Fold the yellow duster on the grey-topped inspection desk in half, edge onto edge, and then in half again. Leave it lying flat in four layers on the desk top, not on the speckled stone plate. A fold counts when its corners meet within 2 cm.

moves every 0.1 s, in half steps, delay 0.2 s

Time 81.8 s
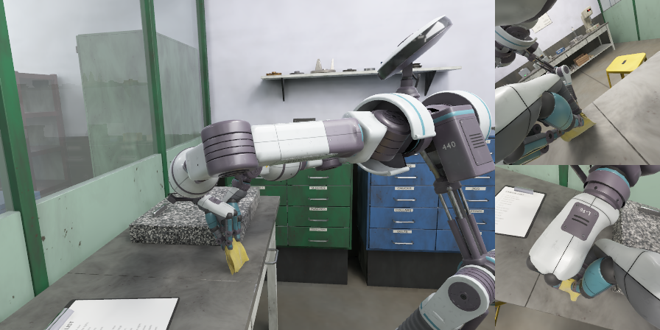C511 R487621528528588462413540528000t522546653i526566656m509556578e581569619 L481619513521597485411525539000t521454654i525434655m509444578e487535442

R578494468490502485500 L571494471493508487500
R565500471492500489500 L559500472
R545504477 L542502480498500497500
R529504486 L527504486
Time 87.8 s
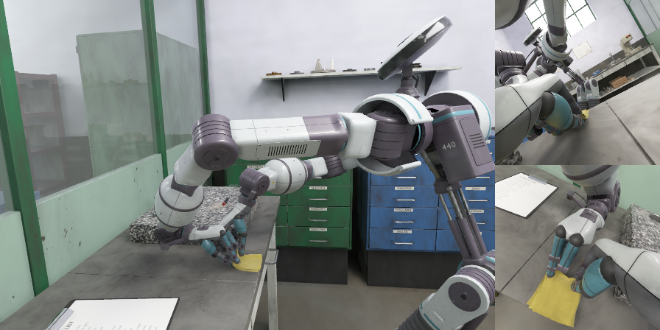C511 R483639535521595477404525512000t522546653i526566656m509556578e585580619 L479637520562577485424564511000t521453654i525434656m509444578e475535479

hold
hold
L500500500
R501498502 L500498500
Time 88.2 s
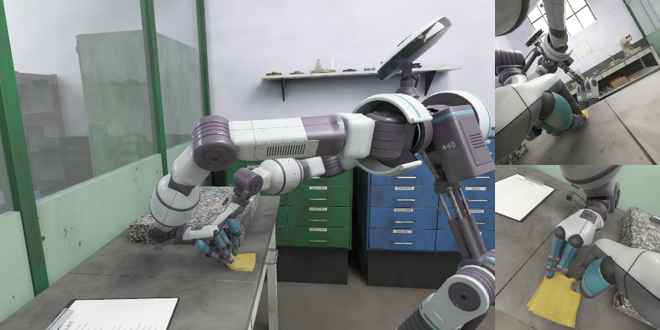C511 R479639536521595478404524512000t522546653i526566656m509556578e584580617 L476637520562577485424564511000t521453654i525434656m509444578e475535481

R503488500 L500488500
R504476499 L502474499
R506458498 L506456498
R504446499 L506444498
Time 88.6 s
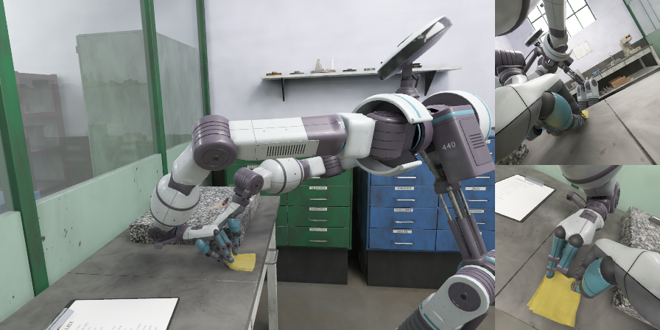C511 R479637536521595478404524512000t522546653i526566656m509556578e584579618 L476636520562577485424564511000t521453654i525434656m509444578e475534479

R498438501 L498436501
R490440503 L490438503
R478448504499500498500e482456496 L478446504e503478493
R469456505499500496500e479446491 L470458507e499478513
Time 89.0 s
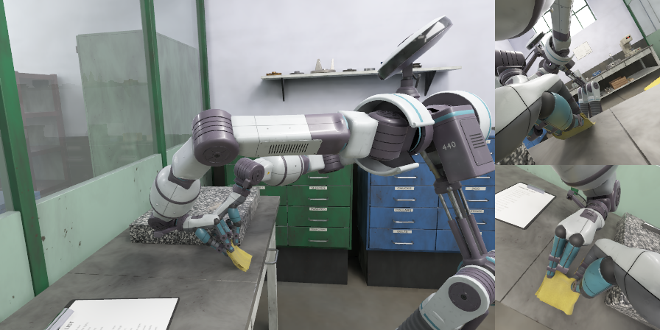C511 R480628536520595478404524513000t522546653i526566656m509556578e583574619 L476626520562577485423563511000t521453654i525434656m509444578e476531473

R467472506498500494500e478454486 L470474507e496474535
R473490507498500494500 L475488506e492472547
R486502505499498496500 L487500502499502498500e495480541
R498508501499498496500 L498506501498502497500e497490530
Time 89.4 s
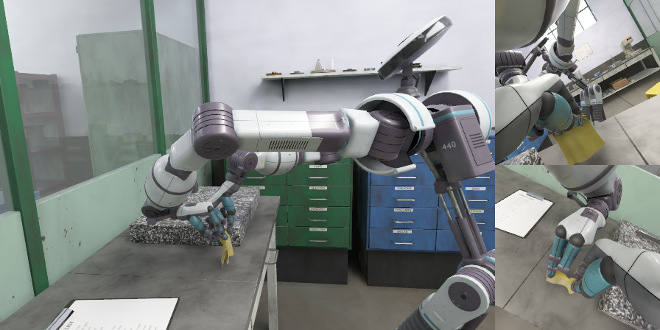C511 R474619537523594477404527512000t522546653i526566656m509556578e578564617 L471617521562577485424564511000t521453654i525434656m509444578e476524476

R513512498498498494500 L515512497498500494500e498502514
R524518495499500491500 L524516492e499506498
R528512495499498491500 L529512492499500496500
R530512493499498488500 L530510493499500496500
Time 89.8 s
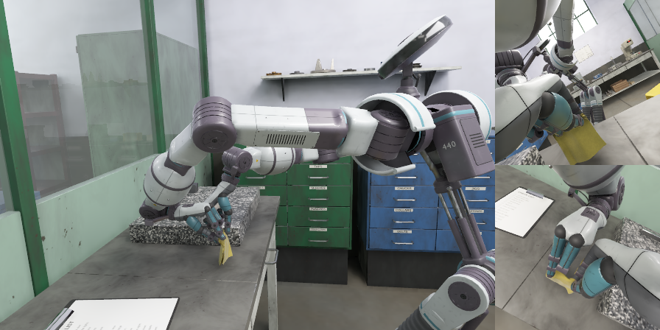C511 R475620537528593476405531511000t522546653i526566656m509556578e578565616 L472618521564575484426566510000t521453654i525434656m509444578e475524480

R525508497498498487500 L528508495499500496500
R519506496497498490500 L521506495499500496500
R510502497498498494500 L510504497
hold
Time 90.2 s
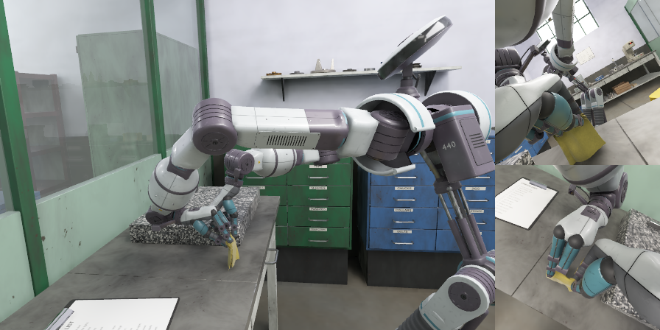C511 R480622536534591476408537510000t522546653i526566656m509556578e578566616 L477620520566573484427568510000t521453654i525434656m509444578e476524478

L500500500
hold
hold
hold
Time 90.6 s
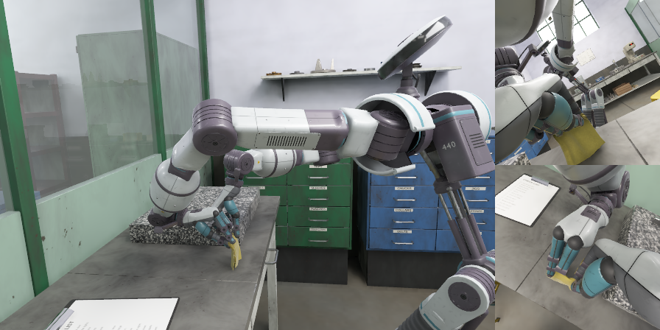C511 R481622536537590475409540509000t522546653i526566656m509556578e578566616 L478620520567572484428569510000t521453654i525434656m509444578e476525478

hold
hold
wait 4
R504502499 L504504499
R509504499 L510508497
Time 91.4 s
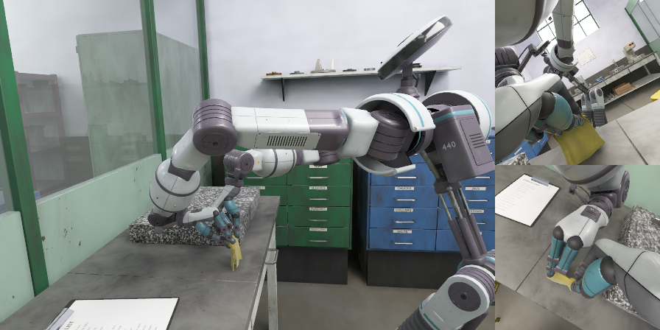C511 R481622536537590475409540509000t522546653i526566656m509556578e578566616 L478620520567572484428569510000t521453654i525434656m509444578e476525478

R515504497500500497500 L515510497
R518504497499498496500 L516510496
R518504497499498496500 L516510496
R513504498499500496500 L515510497
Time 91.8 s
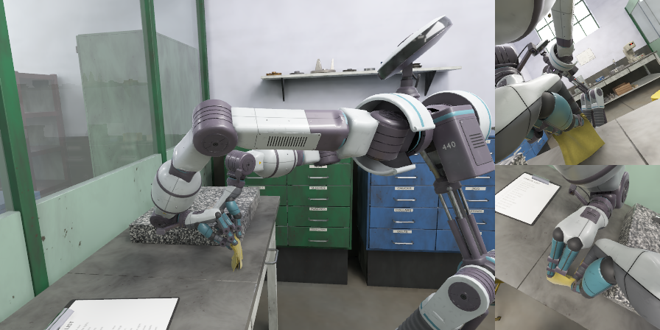C511 R484623535538589475409541508000t522546653i526566656m509556578e579567617 L481622519567572483428569510000t521453654i525434656m509444578e476525477

R509500499 L509506499
L503502498
R500500500
hold
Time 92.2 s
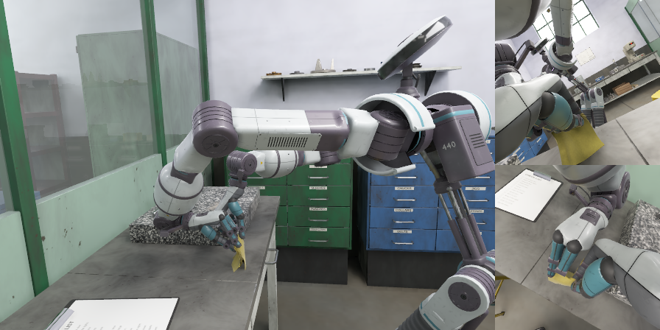C511 R486623535540588475410543508000t522546653i526566656m509556578e579567618 L483623519567572484428569510000t521453654i525434656m509444578e476526476

hold
hold
R497502502 L496502501
R491504504500500503500 L491504501
R485510503501500504500 L487508502
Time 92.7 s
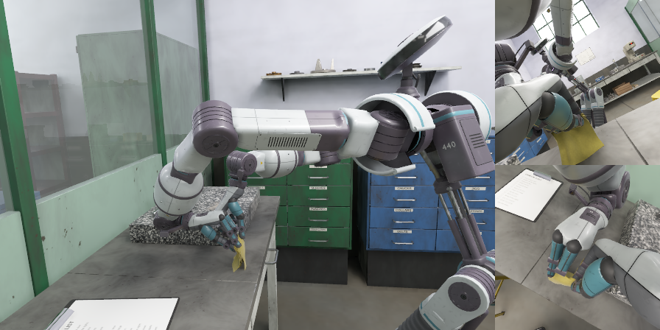C511 R486624535540588475410543508000t522546653i526566656m509556578e579567617 L483623519567572484428569510000t521453654i525434656m509444578e476526476

R485514503502500506500 L485512503500500503500
R485516503502502506500 L485514503501500504500
R488516504501502509500 L485514503502500506500
R490518503503502510500 L487516502501500509500
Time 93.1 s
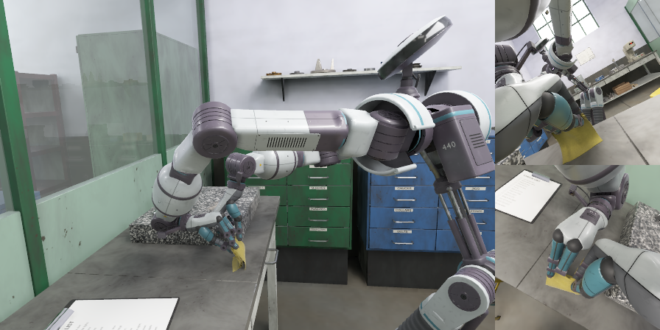C511 R483626535537590476409540508000t522546653i526566656m509556578e579568617 L480625519566573484427568510000t521453654i525434656m509444578e475526478

R494518502501502509500 L491516501501500509500
R496510501500502507500
R498504501500500503500
hold
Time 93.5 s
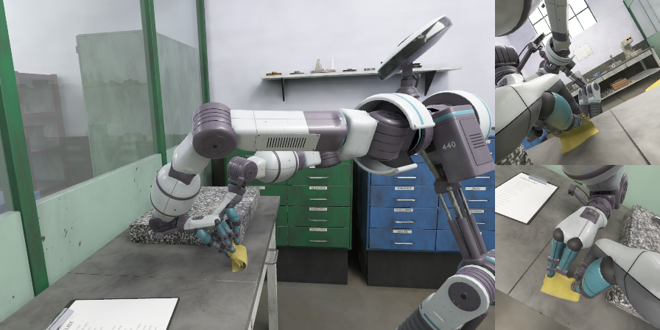C511 R481629536531592476407535510000t522546653i526566656m509556578e580569617 L478628520563576485424564511000t521454654i525434656m509444578e475527479

L500500500
L500500500500500503500
R497500502502502506500 L498498501502502513500e504484482
R494498502501502512500 L496496501505502524500
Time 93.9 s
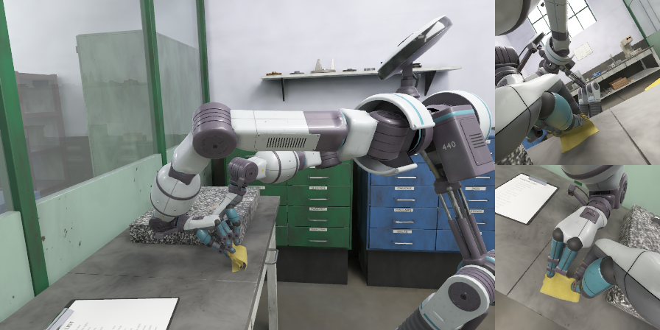C511 R481630536531592476406534510000t522546653i526566656m509556578e580570618 L478628520562577485424564511000t521454654i525434656m509444578e475527479

R494496502502504516500 L493492500507502530500
R492496503503504518500 L494492499506502533500
R493498500504504519500 L496494501506502533500
R494500502504504519500 L496498501505502531500e518484446
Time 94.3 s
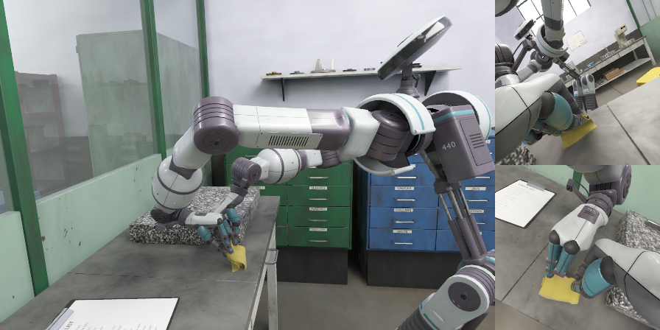C511 R479629536522595477404526513000t522546653i526566656m509556578e581570619 L476628520549586486415550513000t521454654i525434656m509444578e477523473

L497500500504500519500
R500500503501500504500 L498500501501500509500
R500502500
hold
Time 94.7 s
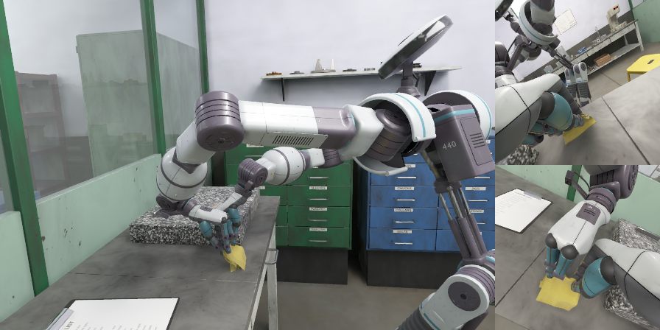C511 R478629536512597479402515515000t522546653i526566656m509556578e583570622 L475628520532594489407534515000t521454654i525434656m509444578e480520462

hold
R509498499498500501500 L509496499498500504500
R518496497496500505500e514516517 L519494496495500511500
R531496495497502510500 L534492493498502518500
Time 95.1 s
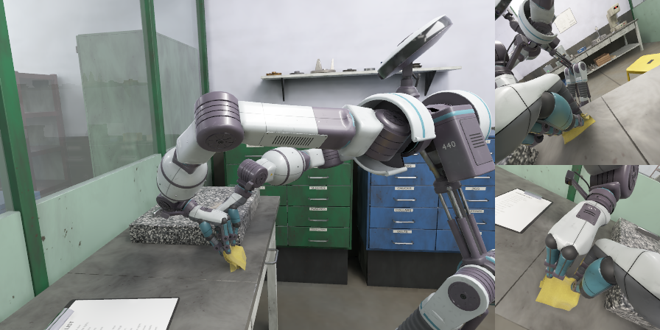C511 R478629536512597478402515515000t522546653i526566656m509556578e584570622 L475628520531594488407533515000t521454654i525434656m509444578e480520462

R541496492501502512500 L543494488502502523500
R543498491502502513500 L546496489504502526500e540570395
R540502491502502513500 L543502488503504525500e547606395
R539506492502504513500 L543506491506504525500e552636404
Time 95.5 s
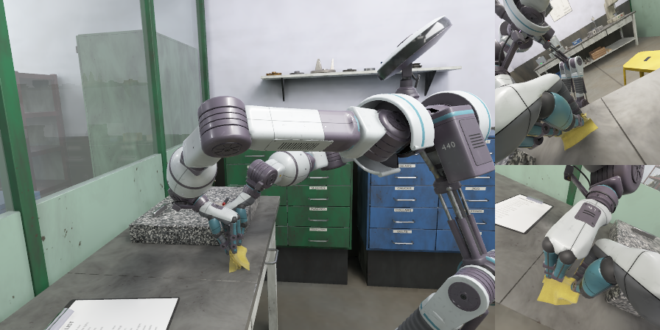C511 R484628535505597478402509516000t522546653i526566656m509556578e587573626 L481627519519598488403520516000t521454655i525434656m509444578e484523451

R544512493503504515500e534546513 L544512493507504530500e560642415
R549520492504504519500e547578508 L550520491506502535500e565628429
R552528490502504520500e553600499 L553528489506502535500e561600444
R547530491504504519500e554596493 L551530488506502533500
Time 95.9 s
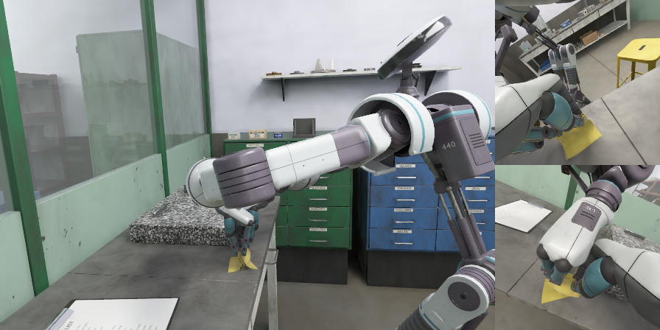C511 R493631533492598480402496519000t522546653i526566656m509556578e595583631 L490630517495600492402496519000t521454655i525434655m509444578e498555428

R539534492504504516500t501514496e547576493 L540530491505504528500
R529530492503504515500e532542499 L530528493504502522500
R521522495503502510500e506488515 L521520495502502513500
R515516497502500506500e483448524 L515514497500500507500
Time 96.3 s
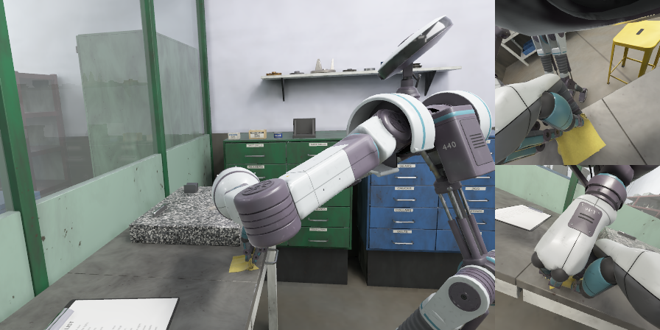C511 R501637532479596483404483521000t522547654i526566656m509556578e605598630 L498635516474596496405475520000t521454655i525434655m509444578e507566420

Re481448518 L507506500
L502504499500500500500
R500502500
hold
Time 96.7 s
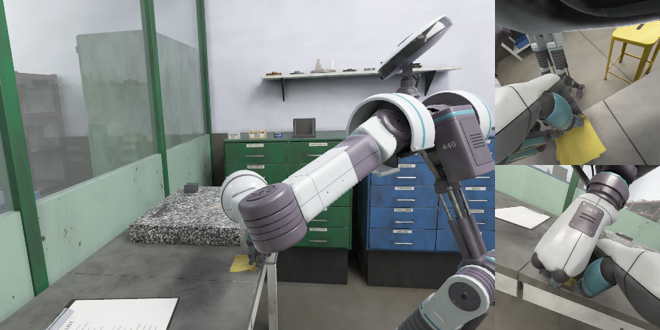C511 R503639531476596484405479521000t522547654i526566656m509556578e602591633 L500637515470595497406472520000t521454655i525434655m509444578e508567419

hold
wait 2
R503498500499500498500e503506500 L504500499m500500501
R504496499498500497500t500507497i500493497m500499503e508516497 L506498498t501490496i501507497m500501504
R507494500499500496500t500495499i498507499m500498509e511522495 L509496499t501504498i499492500m500501507
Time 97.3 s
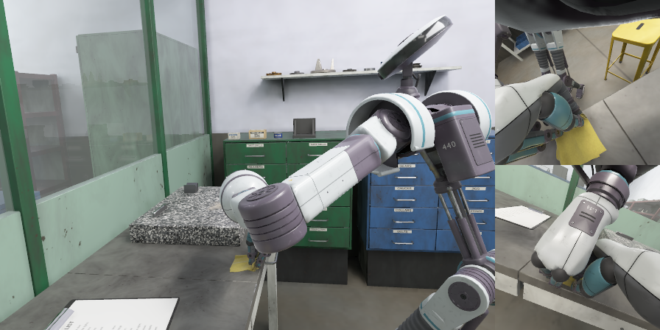C511 R503639531476596484404480521000t522547654i526566656m509556578e602591633 L500637515471596497406472520000t521454655i525434655m509444578e508567419

R509492499499500496500t500486500i498515500m500499508e511522495 L509494499t501513499i498483500m500503510
R509490499499498496500t500484500i498519500m500499510e508520494 L509490499t501514499i498480499m500501510
R508484501499498496500i498513500m499500507e511522495 L507484500i498484499m500500503
R515468514500494497500t500496500m500499504e523518508 L501476502499494496500i499495500m500500503
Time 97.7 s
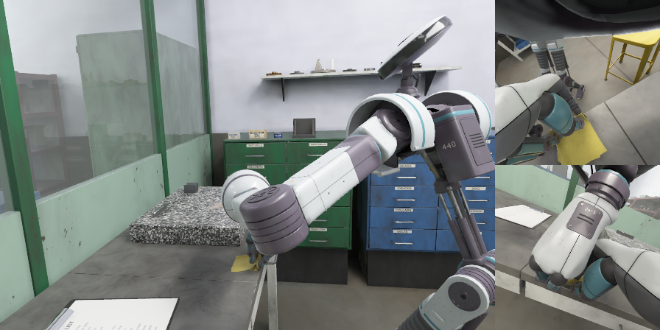C511 R505637531480596483404484521010t522536653i524579655m509554588e604595632 L502636515471596497406472520010t521464653i523421655m509447589e509568418

R524456527500490500500m500501502e528490532 L494472505499484491500t500501500m500500503
R531450539499486496500e520446559 L482470513498468487500m500500503
R533450543497482490500e514426564 L476474517498456484500
R529460541498482487500i500499500 L468482518501448484500
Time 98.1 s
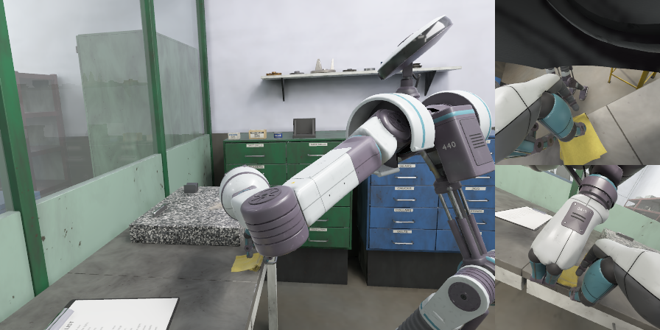C511 R508631534481597482403484516017t522532653i523585655m509554592e608596635 L501631515475597495404476513018t521469653i522415655m509446592e509568419

R524468534498484487500 L470490517503446488500
R521474526501486487500 L472492515503446490500
R520478525499488488500 L473496514503448490500
R517482524500488490500 L472496515504448492500
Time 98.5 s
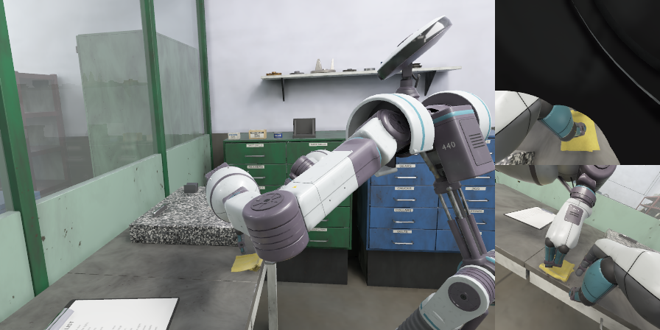C511 R515622543493598479400494504017t522532653i523584655m509555593e612582648 L496627519490599488405487473017t521468653i522415655m509446593e511572419

R516486526500490490500 L473500517505446494500
R514486519501490492500 L472500515504446495500
R514488517500490493500 L473502514505446497500
R512490516500490493500 L475502513505446497500e537534486
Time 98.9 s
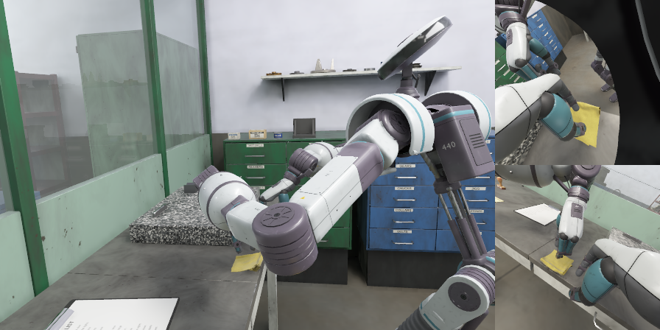C511 R518619547500598479400499497017t522532653i523584655m509555593e614577651 L491627522499599489418493443017t521468653i522415655m509446593e514578418

R512494516500492493500 L476502515506446498500e538532485
R509494513500492493500 L475502513506446498500
R508496511500492493500 L477506512504448499500
R504496509501494494500 L479504512504452499500
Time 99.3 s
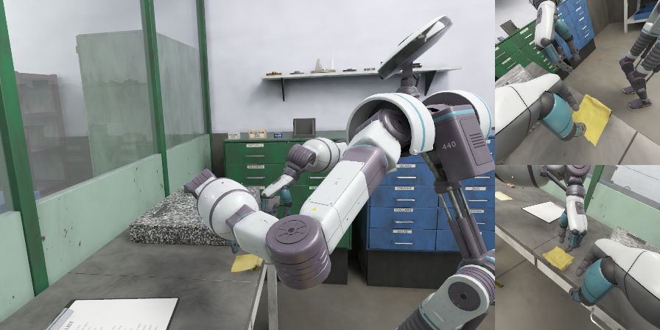C511 R522618550507598479401505490017t522532653i523584655m509555593e616571655 L485627525507600493450498414017t521468653i522415655m509446593e523586415

R505498506501496494500 L483504510504460502500
R503500505500496497500 L489504508504470502500
R502498503 L492502506501478502500
hold
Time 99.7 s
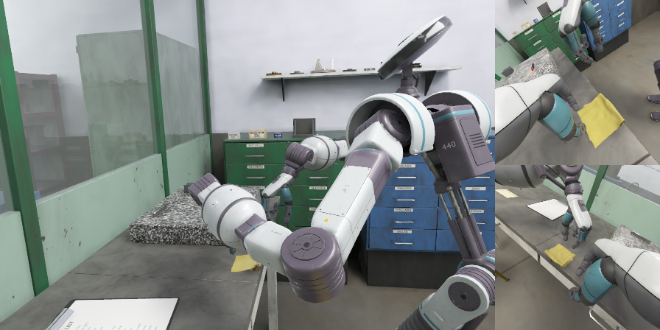C511 R523617552511597480401508487017t522532653i523584655m509555593e616569656 L482628527508600497475500403017t521468653i522415655m509446593e528590413

hold
L500500500501500502500
hold
L500502500
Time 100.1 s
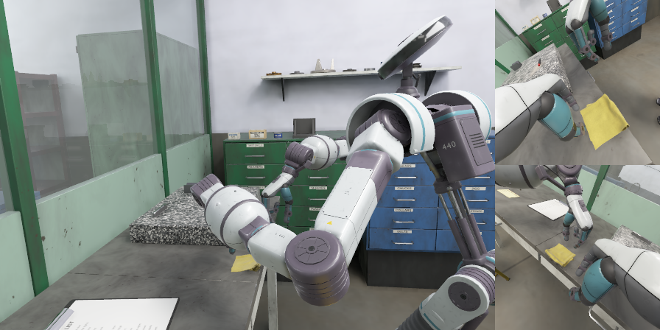C511 R523617552511597480401508486017t522532653i523584655m509555593e616569656 L481628528508600498482500402017t521468653i522415655m509446593e530592413

L502514499500498500500
L502528496
L503538493500496500500
L503542493500494500500
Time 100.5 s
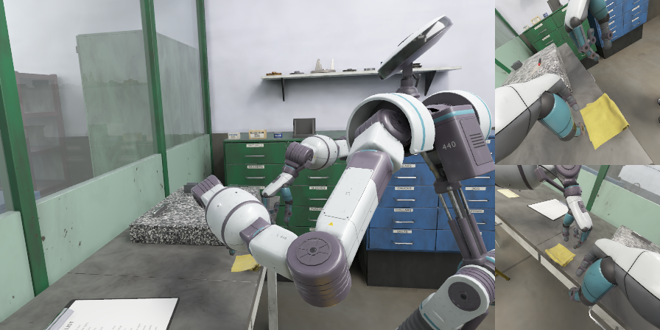C511 R523617552511597480401508486017t522532653i523584655m509555593e616569656 L481631528508600499483500401017t521468653i522415655m509446593e531593412

L504538495
L503532498
L502524499
L500520500
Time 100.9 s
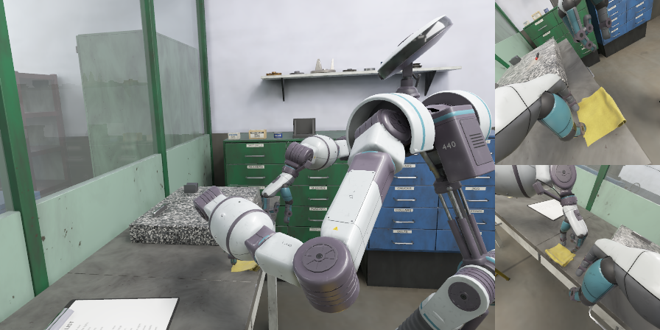C511 R523617552511597480401508486017t522532653i523584655m509555593e616569656 L482638527508600499485500401017t521468653i522415655m509446593e535596412

L500512500
L499514498
R498502501 L499516498
hold
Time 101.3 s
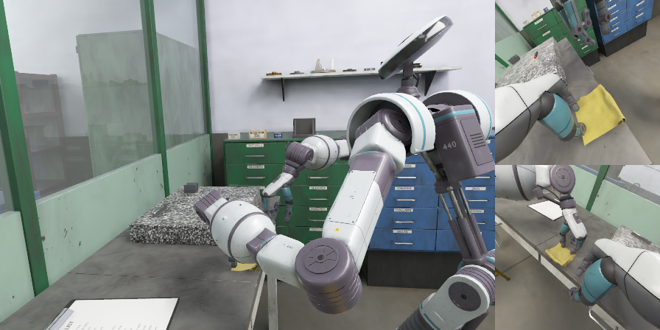C511 R523617552510597480401508486017t522532653i523584655m509555593e616569656 L482640527508600499486500401017t522469653i523416655m509446593e535596412

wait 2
Lt500497500i501504500
Lt500496500i501506500
hold
Lt500496500i501506500
Li500505500
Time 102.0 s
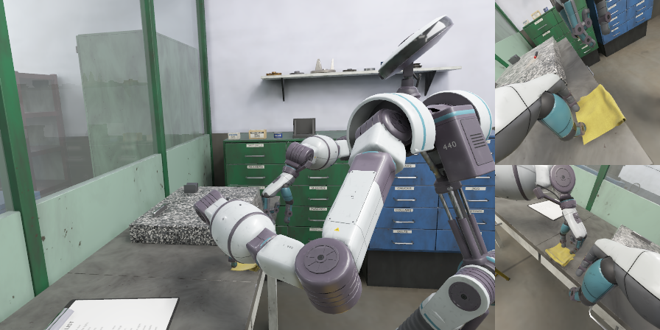C511 R523617552510597480401508486017t522532653i523584655m509555593e617569656 L482640527508600499486500401014t522467653i523420655m509446593e535596412

Lt499497500i500505500
Lt499496500i500505500
Li501505500
Lt500496500i501505500
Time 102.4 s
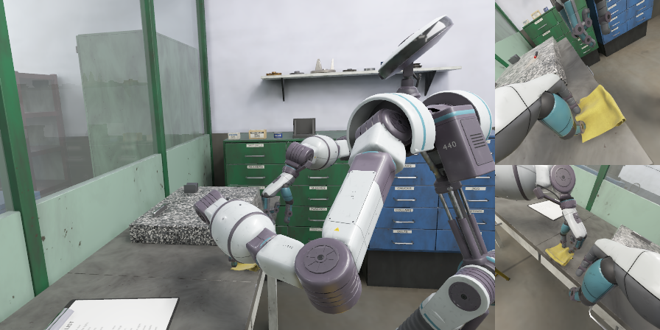C511 R523617552510597480401508486017t522532653i523584655m509555593e617569656 L482640527508600499486500401008t522464653i524426655m509446593e535596412

Lt500496500i501505500
Lt499496500i500505500
Lt499496500i500505500
Lt499496500i500505499
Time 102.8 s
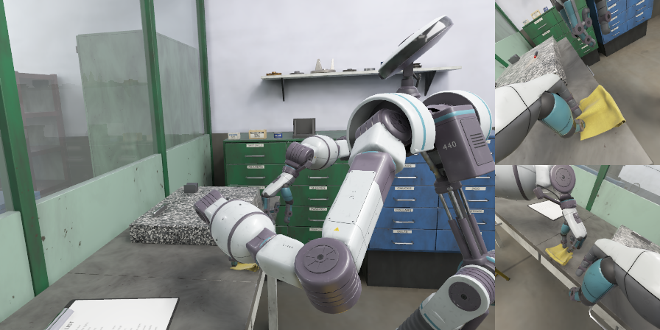C511 R523617552510597480401508486017t522532653i523584655m509555593e617569656 L482640527508600499486500401002t522461653i525431655m509446593e535596412

Lt499500500i501505499
Lt500496499
Lt500492498i501507498m500500497
Lt501487497i502512496m500501496
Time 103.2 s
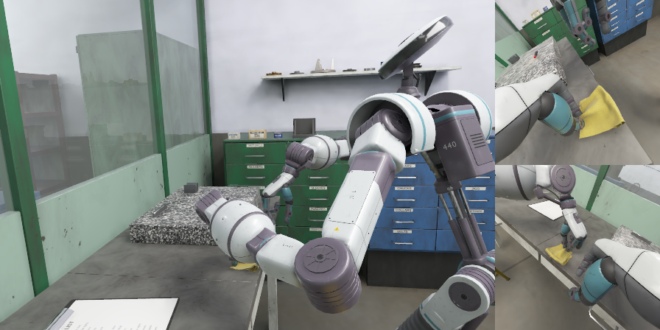C511 R523617552510597480401508486017t522532653i523584655m509555593e617569656 L482640527508600498486500401000t522458653i525436655m509446593e535596412

hold
Lt500486497i502512496m500500496
Lm500500496
Lt500486496i502513495m500500496
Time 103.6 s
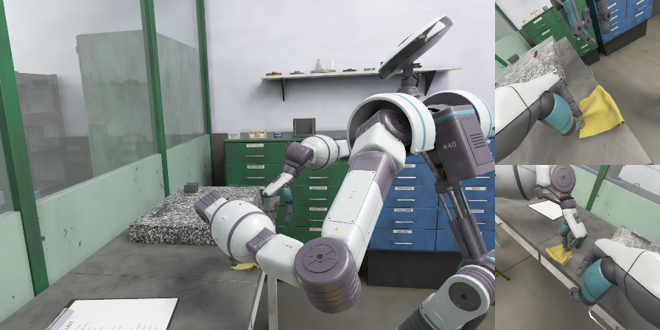C511 R523617552510597480401508486017t522532653i523584655m509555593e617569656 L482640527508600498486499401000t522457653i525437655m509447589e534596412

Lt500485496m500500496
Lm500500496
Lm500500496
Lm500499497
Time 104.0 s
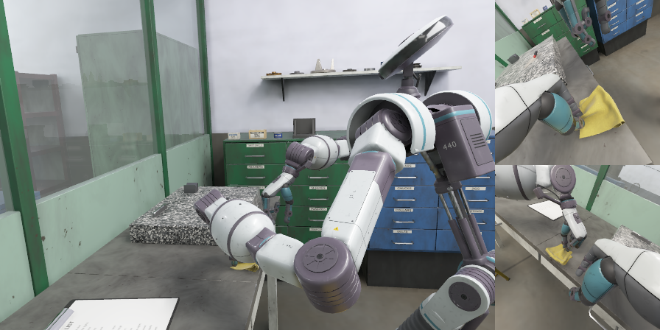C511 R523617552510597480401508486017t522532653i523584655m509555593e617569656 L482640527508600498486499401000t522457654i525438654m509446584e534596412

Lm500499498
Lm500499498
L500508500m500498498
L500498500
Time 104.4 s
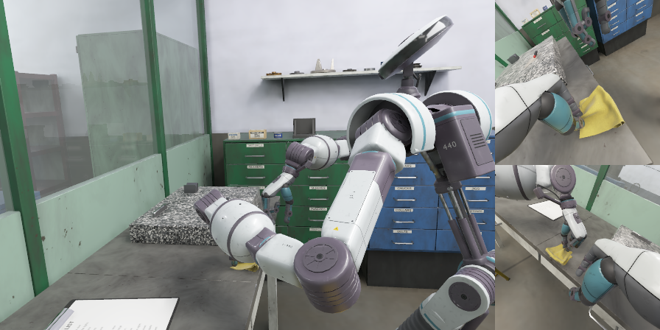C511 R523617552510597480401508486017t522532653i523584655m509555593e617569656 L482640527508600498486499401000t522457654i525438654m509445580e534596412

L502486499t501485496
L504474499
L506468498
L507470500
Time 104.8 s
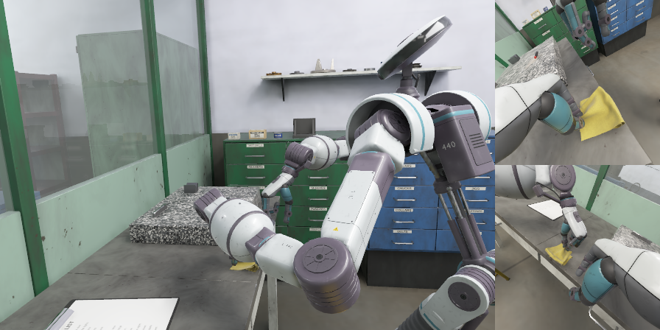C511 R523617552511597480401508486017t522532653i523584655m509555593e616569656 L482637527508600499485500401000t522457654i525438654m509444578e535596412

L506478498
hold
L500498500
hold
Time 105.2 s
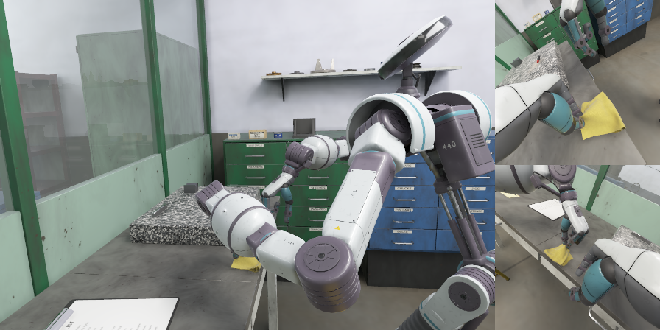C511 R523617552511597480401508486017t522532653i523584655m509555593e617569656 L483633526508600499485500401000t522457654i525438654m509444578e535595411

hold
L504482499
L512460499
L519436496
L524422495
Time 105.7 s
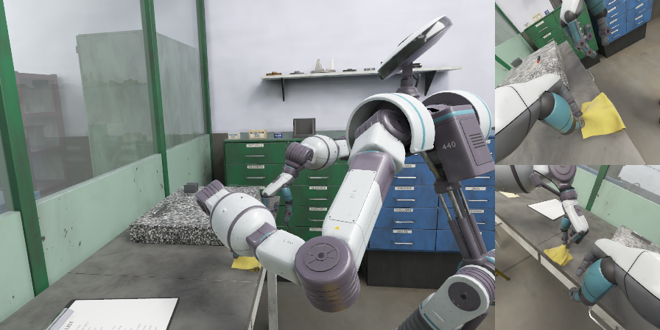C511 R523617552511597480401508486017t522532653i523584655m509555593e617569656 L484632526508600499486500401000t522457654i525438654m509444578e535595411

L524414495
L525412497
L526412496e485478496
L528414495
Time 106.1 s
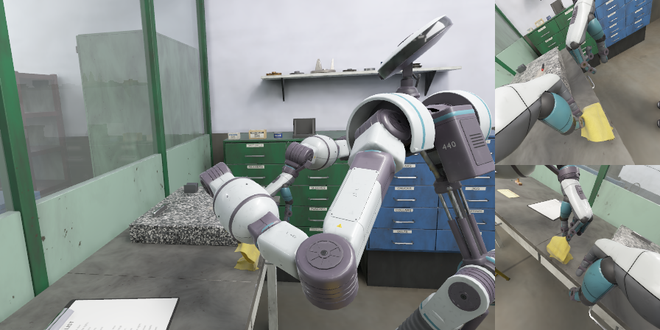C511 R523617552511597480401508486017t522532653i523584655m509555593e617569656 L488614525508600499486500401000t522457654i525438654m509444578e533592410

L534422493
L539434492
L543452491
L541470492
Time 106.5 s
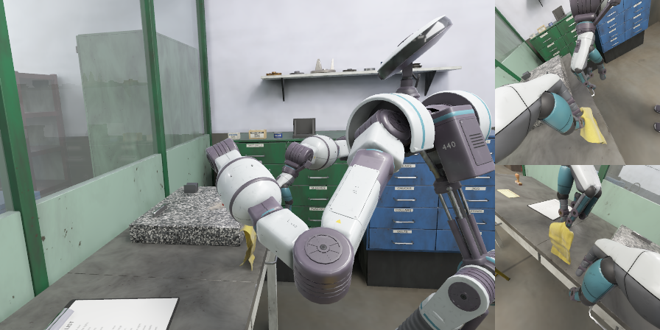C511 R523617552511597480401508486017t522532653i523584655m509555593e616569656 L495597524507600499486500401000t522457654i525438654m509444578e532589410

L534484493
L524494495
L510498497
hold
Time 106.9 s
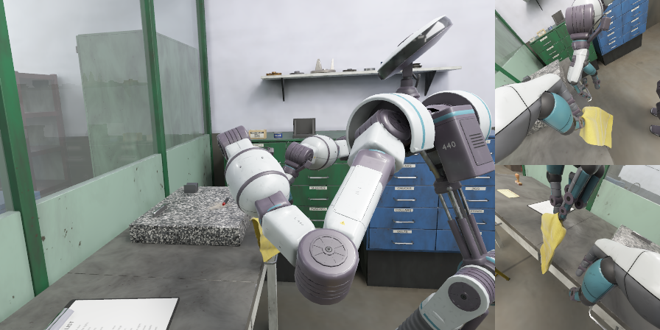C511 R523617552511597480401508486017t522532653i523584655m509555593e616569656 L503591523508600499486500401000t522457654i525438654m509444578e534590409

hold
hold
hold
hold
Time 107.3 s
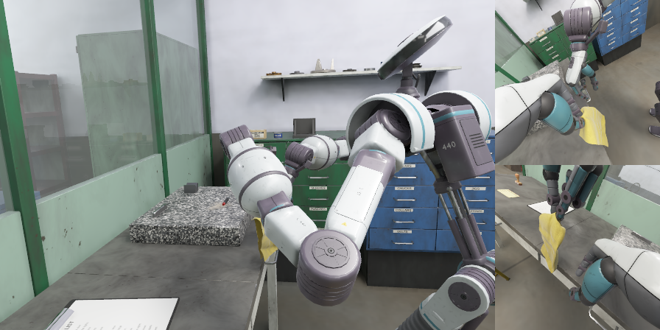C511 R523617552511597480401508486017t522532653i523584655m509555593e616569656 L503591522508600499486500401000t522457654i525438654m509444578e534590409

hold
hold
hold
hold
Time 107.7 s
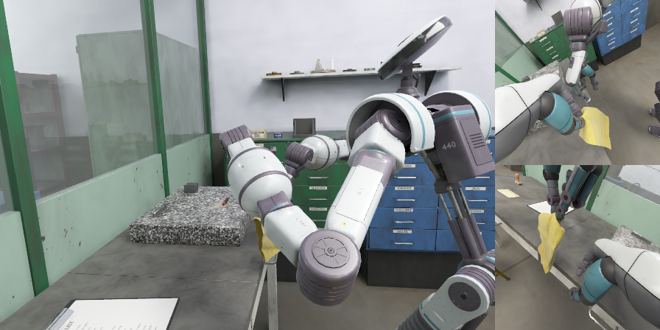C511 R523617552511597480401508486017t522532653i523584655m509555593e616569656 L503591522508600499486500401000t522457654i525438654m509444578e534590409

hold
hold
hold
hold
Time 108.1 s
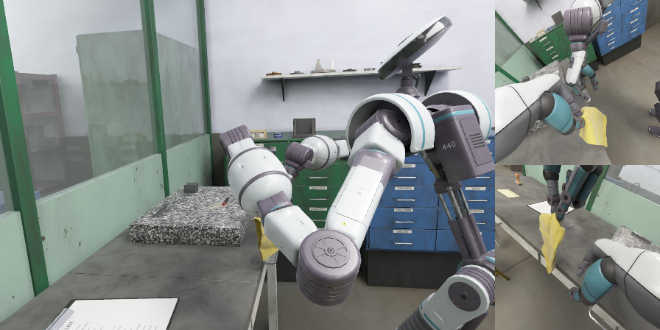C511 R523617552511597480401508486017t522532653i523584655m509555593e616569656 L503591522508600499486500401000t522457654i525438654m509444578e534590409

hold
hold
hold
hold
